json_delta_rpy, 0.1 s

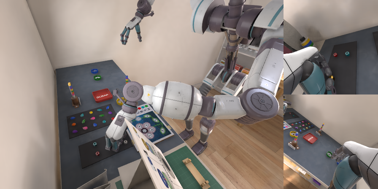R 483 -497 262, 0 0 -100, 100 0 0, 119, tips 21 -13 152, 30 130 154, 6 130 155. L 911 93 12, 0 0 -100, -87 -50 0, 0, tips 24 -43 134, 27 -72 136, 9 -54 93. Base. Camera 1036 446 557, -46 -66 -59, -83 55 3

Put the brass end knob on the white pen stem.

{"left": {"thumb": {"thumb_x": 0.4, "thumb_y": -1.3, "thumb_z": -1.2}, "middle": {"middle_x": 0.0, "middle_y": 0.0, "middle_z": -2.1}}}
